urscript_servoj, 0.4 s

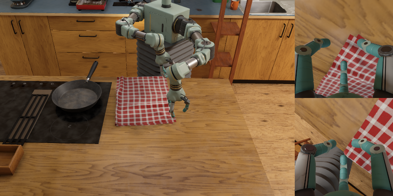R joints 92 -23 -89 78 -103 90 -67, 292 284 64, -24 21 -95, 72 -62 -32, 40, tips 0 -28 147, 24 14 147, -25 14 147. L joints 99 58 -102 59 -124 113 -18, 523 560 59, -6 6 -100, 95 32 -4, 67, tips 0 41 146, 36 -21 147, -36 -21 146. Torso joints 368. Camera 1378 1223 980, -55 -57 -62, -72 69 1
servoj([1.6138, -0.3946, -1.5522, 1.3580, -1.7946, 1.5780, -1.1690]) # right
rq_move(183) # right
set_thumb([0.000, -0.028, 0.147]) # right
set_index([0.024, 0.014, 0.147]) # right
set_middle([-0.025, 0.014, 0.147]) # right
servoj([1.7332, 1.0193, -1.7833, 1.0297, -2.1680, 1.9639, -0.3153]) # left
rq_move(135) # left
set_thumb([0.000, 0.041, 0.146]) # left
set_index([0.036, -0.021, 0.147]) # left
set_middle([-0.036, -0.021, 0.146]) # left
set_torso([0.368])

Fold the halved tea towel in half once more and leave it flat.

servoj([1.5745, -0.3919, -1.5881, 1.3709, -1.8047, 1.5515, -1.1907]) # right
set_index([0.024, 0.013, 0.147]) # right
servoj([1.6796, 1.0312, -1.7664, 1.0445, -2.1585, 1.9201, -0.2591]) # left
rq_move(208) # left
set_thumb([0.000, 0.019, 0.142]) # left
set_index([0.011, -0.007, 0.140]) # left
set_middle([-0.012, -0.007, 0.140]) # left
